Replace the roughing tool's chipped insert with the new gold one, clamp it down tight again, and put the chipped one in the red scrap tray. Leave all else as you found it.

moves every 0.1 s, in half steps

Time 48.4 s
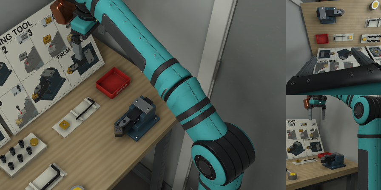C554 R476769486500600500448500415110

R501498497
E498507
E494519
E491529
E492525
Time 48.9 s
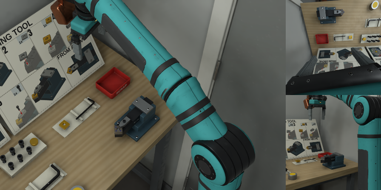C554 R476769486500600500448500415110

hold
hold
hold
hold
hold
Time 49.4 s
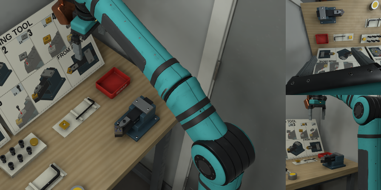C554 R476769486500600500448500415110

hold
R501522490497518502460
R500550484494540506460
R498586475490568511460
R497608470490586513460
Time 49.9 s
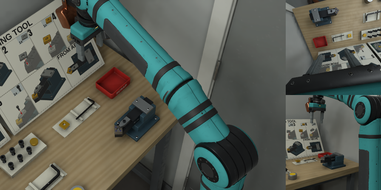C554 R475777484497600497431495427061

R493626463488598517460
R490630461492602519470
R491632463494604522500
R493630468498604523500
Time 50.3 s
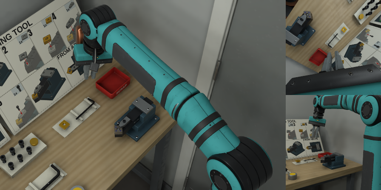C554 R474801478483599497403483482011

R496630477502604523500
R498626486506602520500
R501608496508588517500
R500588500509568514500
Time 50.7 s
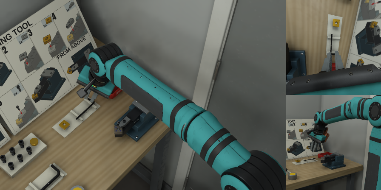C554 R473824475474596513414471541011

R501560502507546510500
R502540499503530505500
R502518499
hold
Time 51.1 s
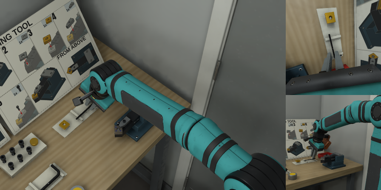C554 R473833476473594521427466559011

hold
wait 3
R503496497
hold
hold
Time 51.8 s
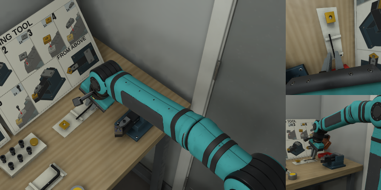C554 R473833476474594521427466559011

hold
R497512502491502489506
R492524506483502478500
R488532510482502478500
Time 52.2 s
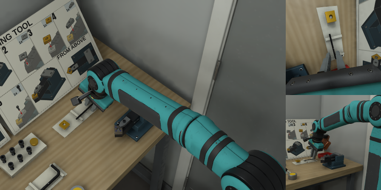C554 R473835476479596517425473561017

R492526506
R498512501
R500504497
hold
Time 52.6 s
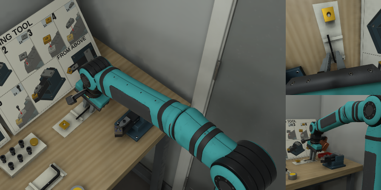C554 R472838477484598513424480562017

hold
hold
R502498499500500500483
hold
